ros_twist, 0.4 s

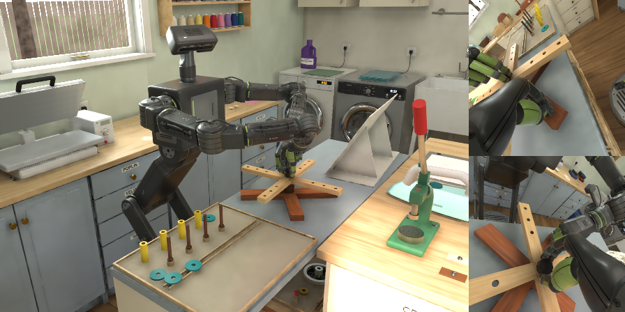R 500 -46 96, 0 -1 -100, -75 67 0, 25, tips 11 27 124, 24 66 126, 6 68 125, -10 43 56, -22 42 51. L 411 70 32, 0 0 -100, -18 98 -1, 0, tips 15 -58 117, 20 -41 121, 6 -43 121, -12 -51 122, -28 -53 110. Base. Camera 1088 -1209 663, -54 76 -36, 82 57 -2

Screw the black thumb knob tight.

right_twist: {linear: {x: 0.000, y: 0.000, z: 0.000}, angular: {x: 0.00, y: 0.00, z: 0.00}}
right_gripper: {position: 0.032}
right_thumb: {thumb_x: -0.030, thumb_y: -0.096, thumb_z: 0.036}
right_index: {index_x: 0.008, index_y: 0.056, index_z: 0.016}
right_middle: {middle_x: 0.002, middle_y: 0.053, middle_z: 0.018}
right_ring: {ring_x: 0.000, ring_y: 0.000, ring_z: 0.000}
right_little: {little_x: 0.000, little_y: 0.000, little_z: 0.000}
left_twist: {linear: {x: 0.000, y: 0.000, z: 0.000}, angular: {x: 0.00, y: 0.00, z: 0.00}}
left_gripper: {position: 0.000}
left_thumb: {thumb_x: 0.000, thumb_y: 0.000, thumb_z: 0.000}
left_index: {index_x: 0.000, index_y: 0.000, index_z: 0.000}
left_middle: {middle_x: 0.000, middle_y: 0.000, middle_z: 0.000}
left_ring: {ring_x: 0.000, ring_y: 0.000, ring_z: 0.000}
left_little: {little_x: 0.000, little_y: 0.000, little_z: 0.000}
cmd_vel: {linear: {x: 0.000, y: 0.000}, angular: {z: 0.000}}
